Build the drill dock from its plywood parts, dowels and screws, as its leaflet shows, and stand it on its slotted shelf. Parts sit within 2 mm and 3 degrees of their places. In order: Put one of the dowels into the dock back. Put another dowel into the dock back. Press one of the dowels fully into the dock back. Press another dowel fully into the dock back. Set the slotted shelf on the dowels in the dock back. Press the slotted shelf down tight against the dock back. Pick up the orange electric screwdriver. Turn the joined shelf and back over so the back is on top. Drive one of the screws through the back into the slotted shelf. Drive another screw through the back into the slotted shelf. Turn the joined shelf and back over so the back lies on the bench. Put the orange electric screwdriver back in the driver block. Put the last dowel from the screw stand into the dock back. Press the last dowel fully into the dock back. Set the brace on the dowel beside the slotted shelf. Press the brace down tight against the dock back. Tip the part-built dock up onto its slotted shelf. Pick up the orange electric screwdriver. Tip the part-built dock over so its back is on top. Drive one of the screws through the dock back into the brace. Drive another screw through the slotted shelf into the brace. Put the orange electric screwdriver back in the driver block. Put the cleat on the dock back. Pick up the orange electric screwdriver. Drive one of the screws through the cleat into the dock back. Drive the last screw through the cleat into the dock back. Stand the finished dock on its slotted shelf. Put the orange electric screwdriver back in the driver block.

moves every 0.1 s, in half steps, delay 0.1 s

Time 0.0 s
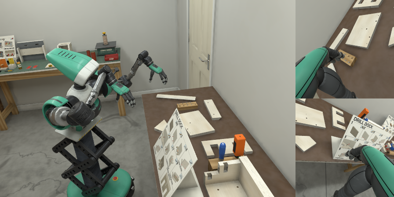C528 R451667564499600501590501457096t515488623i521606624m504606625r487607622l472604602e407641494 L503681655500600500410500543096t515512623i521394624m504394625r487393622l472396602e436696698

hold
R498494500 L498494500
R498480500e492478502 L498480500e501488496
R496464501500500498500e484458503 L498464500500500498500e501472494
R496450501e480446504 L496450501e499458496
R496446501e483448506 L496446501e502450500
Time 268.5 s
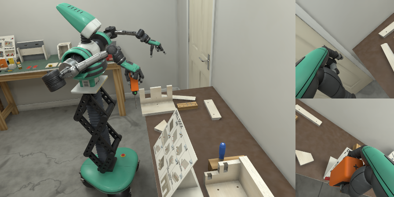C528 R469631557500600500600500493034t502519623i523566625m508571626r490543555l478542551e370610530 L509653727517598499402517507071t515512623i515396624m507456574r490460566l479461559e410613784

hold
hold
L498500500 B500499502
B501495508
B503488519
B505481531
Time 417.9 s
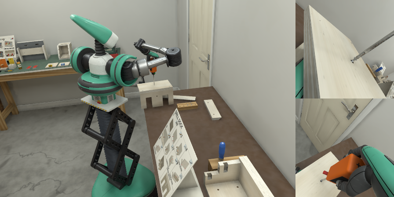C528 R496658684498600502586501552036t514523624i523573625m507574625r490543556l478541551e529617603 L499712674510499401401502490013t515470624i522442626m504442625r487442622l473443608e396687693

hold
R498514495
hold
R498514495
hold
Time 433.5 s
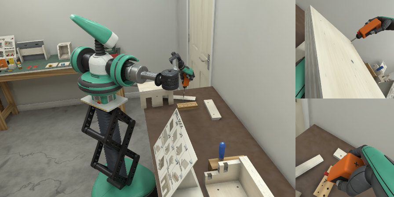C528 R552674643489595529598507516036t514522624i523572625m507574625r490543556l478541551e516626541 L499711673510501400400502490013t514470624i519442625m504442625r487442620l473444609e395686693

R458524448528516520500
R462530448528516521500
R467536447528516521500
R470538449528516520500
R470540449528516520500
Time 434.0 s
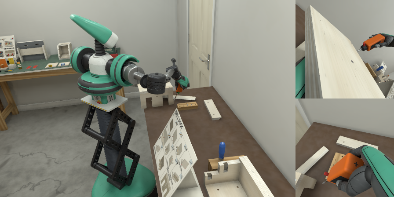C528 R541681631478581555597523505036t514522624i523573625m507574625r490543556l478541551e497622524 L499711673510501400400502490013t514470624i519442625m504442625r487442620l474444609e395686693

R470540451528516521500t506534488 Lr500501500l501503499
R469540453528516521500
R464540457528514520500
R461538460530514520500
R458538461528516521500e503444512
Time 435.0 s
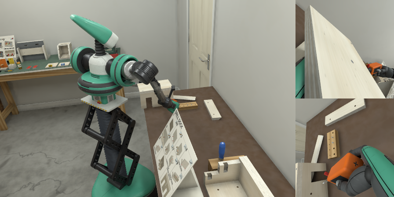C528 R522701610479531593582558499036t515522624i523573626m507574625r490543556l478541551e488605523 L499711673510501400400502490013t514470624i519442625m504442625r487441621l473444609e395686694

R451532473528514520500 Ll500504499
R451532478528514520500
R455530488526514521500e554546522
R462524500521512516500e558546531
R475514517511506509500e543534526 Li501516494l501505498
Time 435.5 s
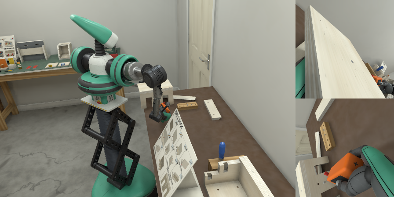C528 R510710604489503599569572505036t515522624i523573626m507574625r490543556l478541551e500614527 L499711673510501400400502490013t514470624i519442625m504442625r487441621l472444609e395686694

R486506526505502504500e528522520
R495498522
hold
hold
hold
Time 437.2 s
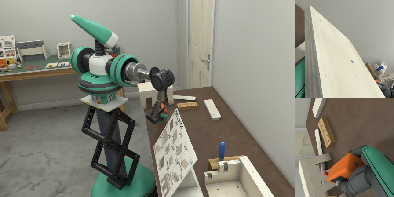C528 R508712611493497600566575507036t514522624i523573625m507574625r490543556l478541551e508621532 L499711673510501400400502490013t514470624i519442625m504442625r487441621l473444608e395686694

R503498512e512504512
Re503502503
hold
hold
R496498498
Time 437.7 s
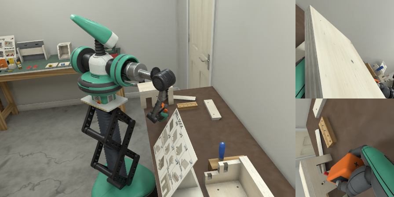C528 R508713613494497600566575506036t514522624i523573625m507574625r490543556l478541551e509622533 L499711673510501400400502490013t514470624i519442625m504442625r487441621l473444608e395686694

R494500499
hold
R497498501
hold
hold
R498498504
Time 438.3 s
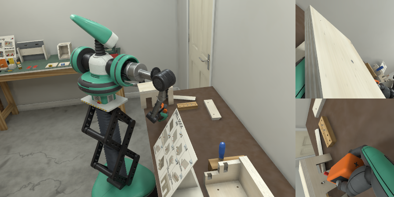C528 R508713613494497600566575506036t514522624i523573625m507574625r490543556l478541551e509623533 L499711673510501400400502490013t514470624i519442625m504442625r487441621l473444608e395686694

R499498508
R497498512
R497498512
R498498510
R499498508
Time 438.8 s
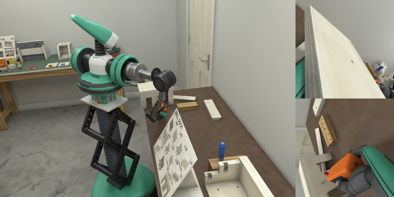C528 R507713616494497600566575506036t514522624i523573625m507574625r490543556l478541551e510624534 L499711673510501400400502490013t514470624i519442625m504442625r487441621l473444608e395686694

R498498505
hold
hold
hold
R499498508 Lt507462482r499500500
R497498516
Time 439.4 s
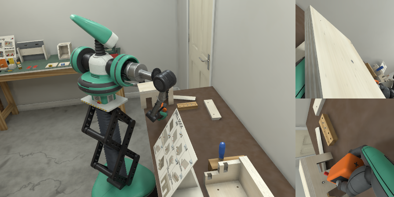C528 R507713617494497600566575506036t514522624i523573625m507574625r490543556l478541551e510624534 L499711673510501400400502490013t514470624i519442625m504442625r487441621l473444608e395686694

R497498521
R497500516
R496500514
R497498516
R496496518
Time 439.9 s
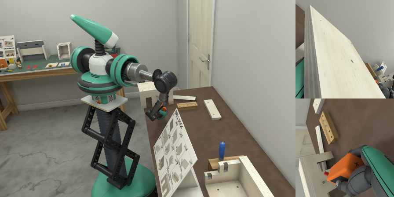C528 R507713621494497600566575506036t514523624i523573625m507574625r490543556l478541551e511626535 L499711674510501400400502490013t514470624i519442625m504442625r486441621l473444608e395686694

R495496522
R494496523
R496496524t508534488m498483495
hold
R495494520t506533488i498482496m499482494 Lt505462483i500521491m501510496r502504499l500501500
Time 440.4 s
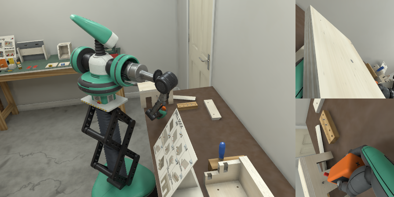C528 R506714623494498600566575506036t512523624i523573625m507575625r490543556l478541551e512628536 L499711675510501401401502490013t514470624i519442625m504442624r486441621l473444608e395686694

hold
hold
R496494518
hold
hold
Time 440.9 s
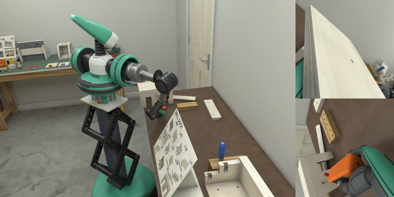C528 R506713623494498600566575506035t511523623i524573625m508575625r490543556l478541551e512628536 L499711676510502401401501490013t515470624i523442625m504442625r488442621l473443609e395686694

R494494517 L500496480500502500500
R494496517502500501500
hold
hold
R497494516
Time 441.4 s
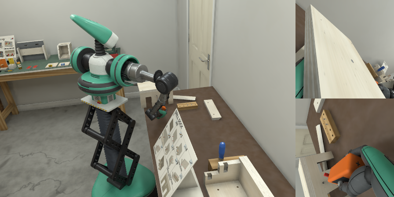C528 R506714624495497600567574506035t510523623i524572625m508575625r490543556l478541551e513629537 L499711675510502401401501490013t515470624i523442625m504442625r488442621l473443609e395686695

hold
R495494515
hold
R495494515
hold
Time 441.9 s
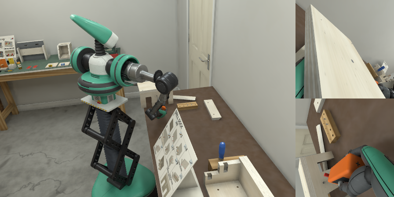C528 R506713624495497600567574506035t510523623i524572625m508575625r490543556l478541551e513629537 L499711675510502401401501490013t515470624i523443625m504442625r488442621l473443609e395686695

R496496518
hold
hold
R495494515
hold
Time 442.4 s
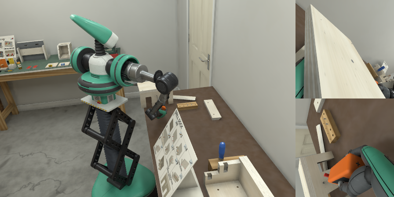C528 R506714624495497600567574506035t510523623i524572625m508575625r490543556l478541551e513629537 L499711676510502401401501490013t515470624i523443625m504442625r488442621l473443609e395686695

R495494515
hold
R494494517
hold
hold
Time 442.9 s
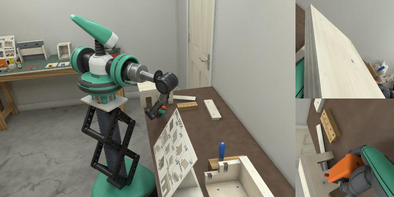C528 R506713625495497600567574506035t509523623i524572625m508575625r490543556l478541551e513629537 L499711676510502401401501490013t515470624i523443625m504442625r488442621l473443609e395686695

hold
R496496518
hold
hold
hold
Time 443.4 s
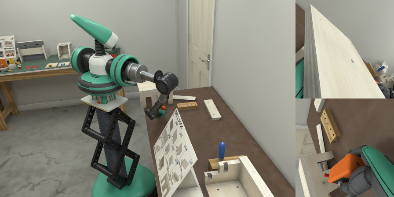C528 R506713625495497600567574506035t509523623i524572625m508575625r490543556l478541551e513629537 L499711676510502401401501490013t515470624i523443625m504442625r488442621l473443609e395686695

hold
R494494517
hold
hold
hold
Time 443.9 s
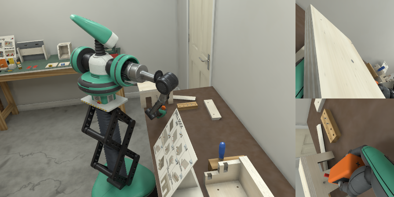C528 R506713625495497600567574506035t509523623i524572625m508576625r490543556l478541551e513629537 L499711676510502401401501490013t515470624i523443625m504442625r488442621l473443609e395686695

hold
hold
hold
hold
R495496515
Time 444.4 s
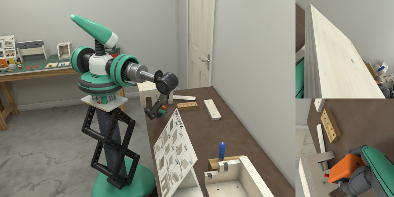C528 R506713625495497600567574506035t509523623i524572625m508576625r490543556l478541551e513629537 L499711676510502401401501490013t515470624i523443625m504442625r488442621l473443609e395686695

hold
hold
hold
hold
hold
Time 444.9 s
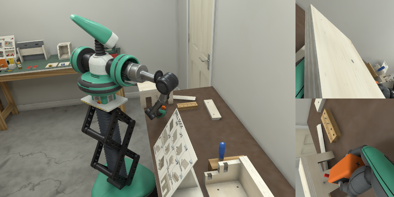C528 R506713625495497600567574506035t509523623i524572625m508576625r490543556l478541551e513629537 L499711675510502401401501490013t515470624i523443625m504442625r488442621l473443609e395686695

R494496517
R495496522
R494496523
R494494523
hold
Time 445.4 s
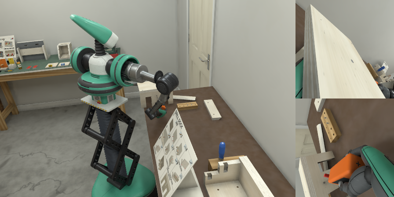C528 R506714626495497600567574506035t509523623i524572625m508576625r490543556l478541551e514630538 L499711676510502401401501490013t514470624i523443625m504442625r488442621l473443609e395686695

R495494522
hold
L502498477
hold
hold
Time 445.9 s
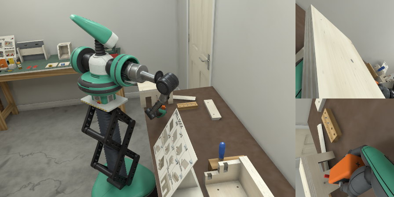C528 R506713626495497600567574506035t507523623i524571625m509575625r490543556l478541551e514630538 L499711676510502401401501490013t515470624i523443625m504442625r488442621l473443609e395685695

hold
hold
hold
hold
hold
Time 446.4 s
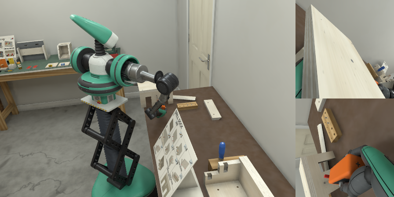C528 R506713626495496600567574506035t507523623i524571625m509575625r490543556l478541551e514630538 L499711676510502401401501490013t514470624i523443625m504442625r488442621l473443609e395685695

R493496521
hold
hold
hold
hold
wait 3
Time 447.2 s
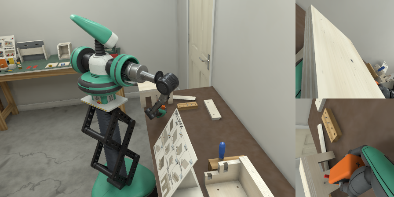C528 R506713627495496600567574506035t507523623i524571625m509575625r490543556l478541551e514631538 L499711676510502401401501490013t514470624i523443625m504442625r488442621l473443609e395685695

hold
hold
R495496522
R494496523
R496494524
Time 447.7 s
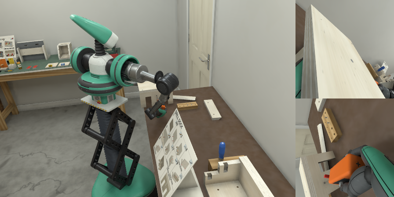C528 R506713627495497600567574506035t507523623i524571625m509575625r490543556l478541551e514631538 L499711676510502401401501490013t514470624i523443625m505442625r488442621l473443609e395685695

R495496526
hold
hold
hold
hold
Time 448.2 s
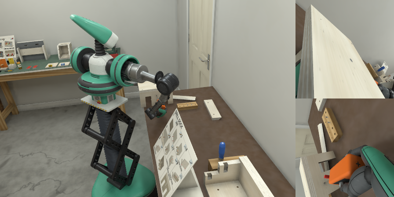C528 R506714627495496600567574506035t507523623i524570625m509575625r490544555l478541551e514631538 L499711676510502401401501490013t514470624i523443625m504442625r488442621l473443609e395685695

hold
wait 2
R494494519
R494494508
R495496496
R496496485
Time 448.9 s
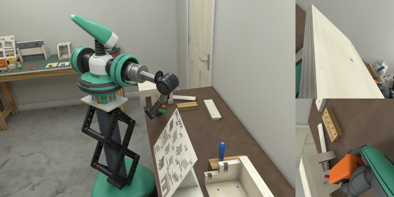C528 R506713627495496600567574506035t507523623i524571625m509575625r490543556l478541551e514631538 L499711676510502401400501490013t514470624i523443625m505443625r488442621l473443609e395685695

R497496477
R499496469
R504496458t507534489
R514492440496498500500
R529486432490498498500
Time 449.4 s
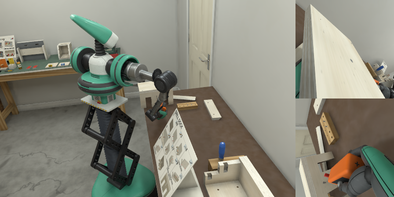C528 R507712618494497600566575506036t510522623i523571625m507575625r490543556l478541551e511626535 L499711673509501400400501491013t514470624i523443625m504442625r488442621l472443609e395686694

R557472451481496494500
R583462476470494489500t505534488e441416471
R595454490466494489500
R594452492464494488500
R594454492464494488500
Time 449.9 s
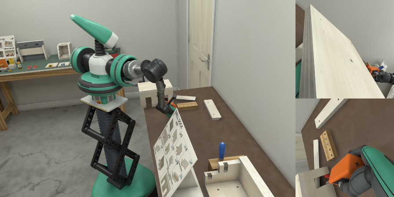C528 R526704609491521597572569492035t508523623i523571625m507575625r490543556l478541551e499607528 L499711673509501400400501491013t514470624i523443625m504442625r488442621l472443609e395686694

R596454493464494488500
R597452489464494488500e492464514
R596452487464494488500e515446540
R594452486464496488500t506533489e525440555
R594450481466498489500e520452549
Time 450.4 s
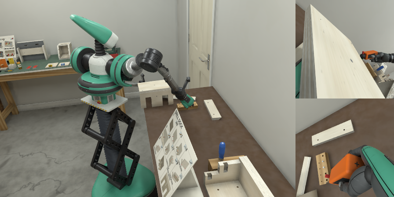C528 R551693606489554583580555475035t507523623i523571625m507575625r490543556l478541551e495594532 L499711673509501400400501491013t514470624i523443625m504442625r488442621l472443609e395686694

R590450466467498490500e504474524
R585452449468500492500e497488507
R575456431472506494500e492496499
R564462417476510496500e490498493
R552468410479512497500
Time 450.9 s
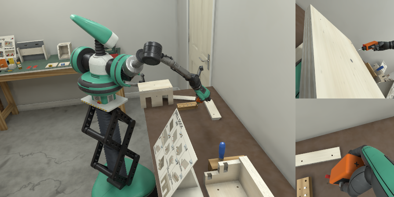C528 R574682593494576564582540460035t506523623i523571625m507575625r490543556l478541551e496587537 L499711673509501400400501491013t514470624i523443625m505442625r488442621l472443609e395686694

R546470404480512500500
R542472403482512501500
R542472403483512499500
R539472399483514499500
R538472398482514501500
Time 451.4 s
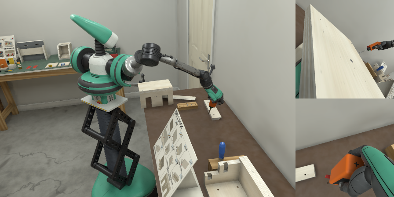C528 R587676567501586551577532445035t506523623i523571625m507575625r490543556l478541551e494588535 L499711673509501400400501491013t514470624i523443625m505442625r488442621l472443609e395686694

R534474401484514501500
R529476399483514499500
R521478395483514499500
R515480395482512501500
R509482394482512501500
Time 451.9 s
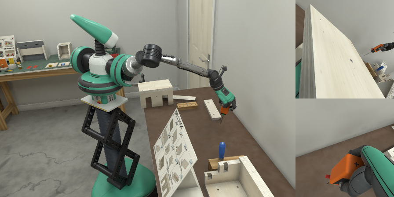C528 R595670542506592538570523432035t506523623i523571625m508575625r490543556l478541551e495590535 L499711673509501400400501491013t514470624i523443625m505442625r488442621l472443609e395686694

R501482391480514500500
R499484392481514498500
R496484393481514498500
R493486394482514501500
R493486394482514501500t506533489i499484495
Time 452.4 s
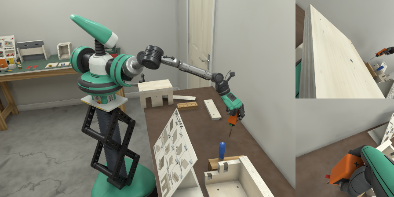C528 R597667509510597520560510421035t506523623i523571625m508575625r490543556l478541551e497592534 L499711673509501400400501491013t514470624i523443625m505442625r488442621l472443609e395686694

R495488395482514501500
R497494400482512501500
R497516420485510500500
R496536441487508499500
R496542470
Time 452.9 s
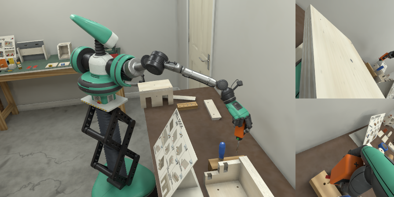C528 R597668483511599505551499414035t505523623i524570625m508575625r490543556l478541551e501599534 L499711673509501400400501491013t514470624i523443625m505442625r488442621l472443609e395686694

R500534491
R500520500
hold
hold
hold
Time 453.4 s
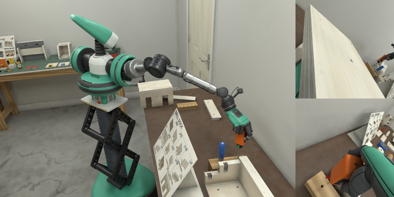C528 R597675481511599503550497413035t505523623i524570625m508575625r490543556l478541551e504603534 L499711673509501400400501491013t514470624i523443625m505442625r488442621l472443609e395686694

R497500503503500497500
R496504505506500496500
R496504505507500494500t509533490
R496504505507500494500
R497504503507500494500
R497504503506500496500
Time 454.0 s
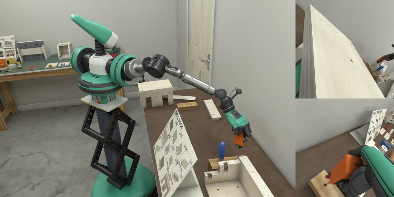C528 R596677482515599507550499413035t506523623i524570625m508575625r490543556l478541551e502603533 L499711673509501400400501491013t514470624i523443625m505442625r488442621l472443609e395686694

Lt505462482i497520491m500510495r500504498l502502500
hold
hold
hold
hold
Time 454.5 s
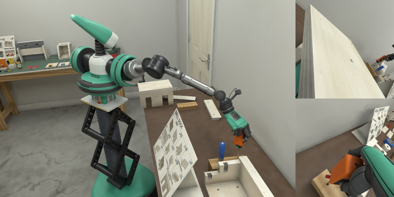C528 R596678482516598510550501413035t506523623i524570625m508575625r490543556l478541551e502603532 L499711673509501400400501491013t515471624i527443625m504443625r488443621l474443609e395686694

hold
R496496500
hold
Lt505461482i493520490r501503499l500502499
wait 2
Li503519492r500503499
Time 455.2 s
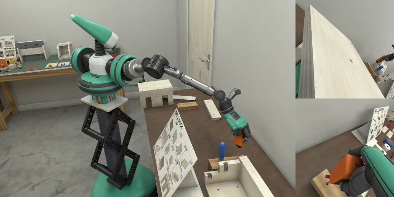C528 R596677482516598510550501413035t506523623i524570625m508575625r490543556l478541551e502603532 L499711673509501400400502491013t514470624i517443625m504443625r488442621l473443609e395686694

R499498502
R499504502
R498514499
R498524499 Li493520490l500501500
R498532499t509534489i497485496
